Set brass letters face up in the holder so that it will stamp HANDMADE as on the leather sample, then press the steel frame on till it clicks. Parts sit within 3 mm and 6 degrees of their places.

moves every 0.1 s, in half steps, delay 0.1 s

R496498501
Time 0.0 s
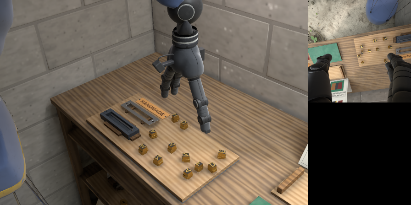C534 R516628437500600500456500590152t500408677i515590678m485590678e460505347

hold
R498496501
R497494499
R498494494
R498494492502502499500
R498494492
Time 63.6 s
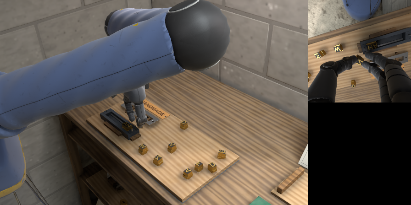C534 R475679494502600506478494597016t500482676i515524678m485517679e515557396

R438500549500572500500
R439498551500572500500
R447504543501560502500
R458508533503546501500e497504556
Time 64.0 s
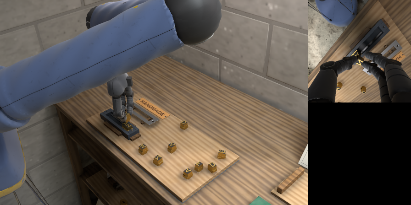C534 R464679503505600505523495597016t500482676i515524678m485517679e515556413

R476510518502528499500e498506534
R489508506e502510512
R496506501501502502500
hold
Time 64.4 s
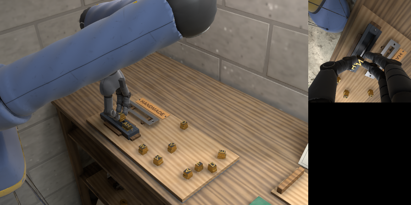C534 R460682507505600504540494592016t500482676i515524678m485517679e514556422

hold
R496498501
hold
hold
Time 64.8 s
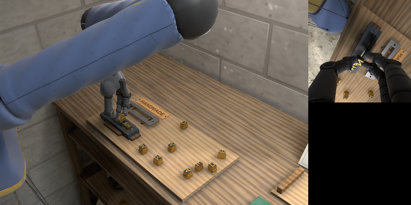C534 R460682507504600505540494592016t500482676i515524678m485517679e515557422

R501504497499496498500
R504510494499492498500
R503512495
R501510496
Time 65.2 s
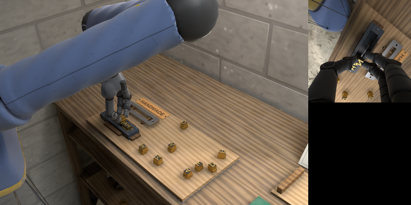C534 R461684506505600504537494593016t500482676i515524678m485517679e515558422

R497506497
R495502497
R495500497
R495502497
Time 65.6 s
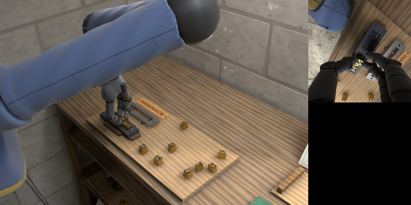C534 R460686505505600505537494593016t500482676i515524678m485517679e516560421

R497504499
R498506501
R499506503
R499506504
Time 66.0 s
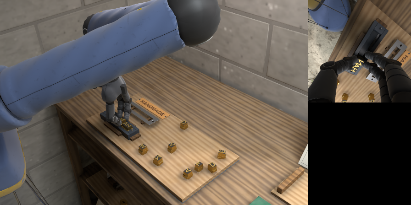C534 R460687505505600505537494593016t500483676i515524678m485518679e516561421

hold
hold
Rt500504499m500494499
Rt500503499m500493498
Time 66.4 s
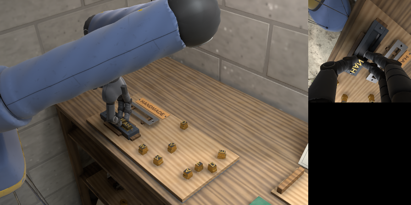C534 R461688505505600504537494593016t500483676i515524678m485518679e516561422

Rt500502499m500494498
Rt500501500m500498499
R498498501t500499500i500501500m500501500
R498494501t500498500i500503500m500502500
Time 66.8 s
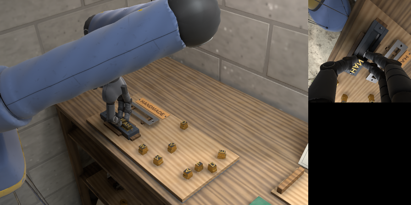C534 R461688505505600504537494593017t500482676i515524678m485519679e516561422

R498488501t500497500i500504500m500503499
R498476501t500496500i500505500m500504499
R501468497i500501500
R515472489500496500500t500496500i500498500m500504500e499482458
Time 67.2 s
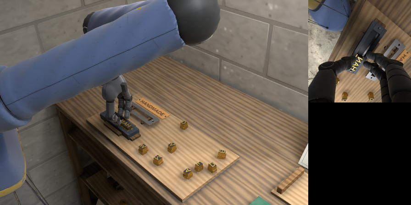C534 R461684505505600504537494593025t500478676i515529678m485522679e516560421

R532482475500492500500t500497500i500495500
R557490454501488502500m500501500
R577496439501486502500
R591498430501484502500e501520367
